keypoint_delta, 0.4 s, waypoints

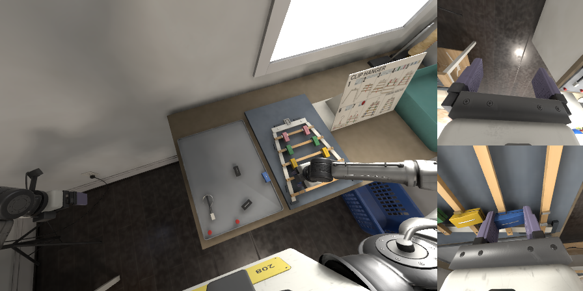R 375 756 131, 0 100 0, 32 0 -95, 47. L -518 589 14, 0 100 0, 95 0 31, 94. Base. Head -18 69. Camera 800, 0 93 36, 100 0 0

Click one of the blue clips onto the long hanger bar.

R500491500503500491497500509 L500500500 B500500500
